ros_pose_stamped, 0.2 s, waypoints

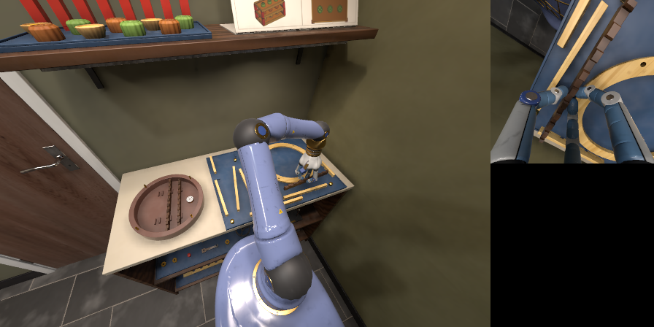R 370 -308 917, -13 0 -99, 99 4 -13, 12, tips 0 -16 146, 11 7 145, -11 8 145. Base. Camera 15 124 1530, 65 -23 -73, -33 -94 0
pose: {position: {x: 0.3701, y: -0.3077, z: 0.9175}, orientation: {x: -0.690, y: -0.721, z: 0.048, w: 0.048}}
gripper: {position: 0.0123}
thumb: {thumb_x: 0.0000, thumb_y: -0.0158, thumb_z: 0.1458}
index: {index_x: 0.0111, index_y: 0.0069, index_z: 0.1448}
middle: {middle_x: -0.0113, middle_y: 0.0076, middle_z: 0.1448}
base: {forward: 0.0000, left: 0.0000, turn_left: 0.000}

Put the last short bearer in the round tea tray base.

pose: {position: {x: 0.3773, y: -0.2699, z: 0.9482}, orientation: {x: -0.654, y: -0.754, z: 0.042, w: 0.049}}
gripper: {position: 0.0000}
thumb: {thumb_x: 0.0000, thumb_y: -0.0128, thumb_z: 0.1446}
index: {index_x: 0.0100, index_y: 0.0045, index_z: 0.1438}
middle: {middle_x: -0.0106, middle_y: 0.0067, middle_z: 0.1444}
base: {forward: -0.0001, left: 0.0002, turn_left: 0.000}
